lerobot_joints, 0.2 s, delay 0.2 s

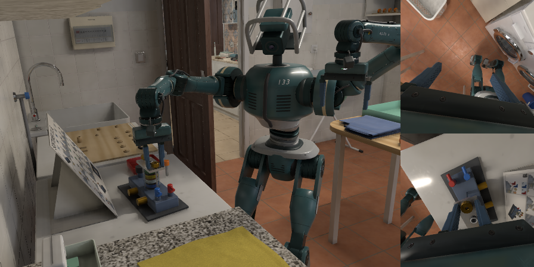R joints 104 14 -109 41 -69 90 -28, 628 -177 994, 0 0 -100, 79 -61 0, 33. L joints -1 126 29 114 134 -96 36, 319 313 1157, 0 0 -100, 0 -100 0, 110. Torso joints 355. Base. Camera 1408 499 1411, -80 -52 -30, -53 85 -5
{"right_j1.pos": 103.6, "right_j2.pos": 14.0, "right_j3.pos": -109.1, "right_j4.pos": 40.9, "right_j5.pos": -69.5, "right_j6.pos": 90.1, "right_j7.pos": -27.9, "right_grip.pos": 30, "left_j1.pos": -0.8, "left_j2.pos": 125.7, "left_j3.pos": 28.6, "left_j4.pos": 113.7, "left_j5.pos": 133.6, "left_j6.pos": -96.3, "left_j7.pos": 36.0, "left_grip.pos": 100, "t1.pos": 354.6, "forward.pos": 0.0, "left.pos": 0.0, "turn_left.pos": 0.0}

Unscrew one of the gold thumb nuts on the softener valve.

{"right_j1.pos": 104.9, "right_j2.pos": 13.8, "right_j3.pos": -112.6, "right_j4.pos": 41.3, "right_j5.pos": -66.2, "right_j6.pos": 88.9, "right_j7.pos": 27.5, "right_grip.pos": 30, "left_j1.pos": -0.7, "left_j2.pos": 125.7, "left_j3.pos": 28.7, "left_j4.pos": 113.7, "left_j5.pos": 133.7, "left_j6.pos": -96.4, "left_j7.pos": 36.0, "left_grip.pos": 100, "t1.pos": 354.5, "forward.pos": -0.1, "left.pos": 0.0, "turn_left.pos": 0.0}
